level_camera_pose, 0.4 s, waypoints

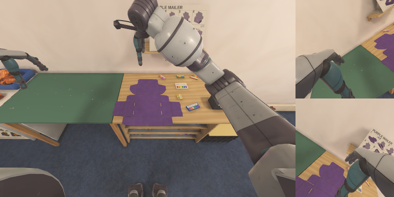R -42 298 575, 0 100 2, -3 -2 100, 119, tips 21 -13 152, 30 129 154, 6 130 154. L -580 327 423, 1 100 1, -3 1 -100, 119, tips 21 13 152, 30 -129 154, 6 -130 154. Base. Head 0 50. Camera 1544, 0 77 64, 100 0 0
R490574394500600502497498600119t500500500i500500500m500500500 L355582356501600501497501400119t500500500i500500500m500500500 B500500500 E500500

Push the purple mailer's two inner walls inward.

R505595395489599513476485596091t500517501i500483501m500483500 L372599365510599512478514403091t500483501i500517501m500517500
